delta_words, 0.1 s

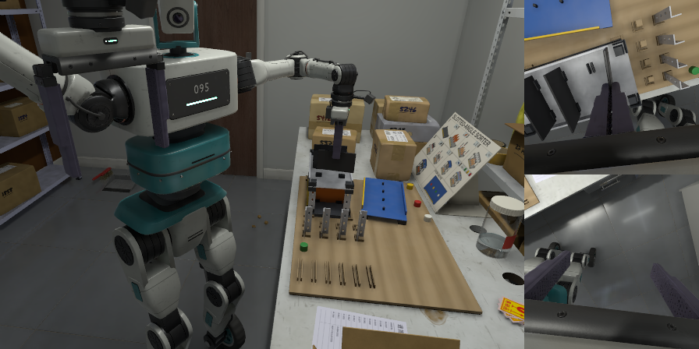R -202 196 478, 0 100 0, -64 0 -76, 128. L 250 454 1094, 0 100 -1, -28 -1 -96, 3. Base. Camera 684, 0 44 90, 100 -1 0

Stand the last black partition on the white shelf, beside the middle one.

R right 0 tipaway 0 L left 5 down 10 away 32 ccw 7 close 3
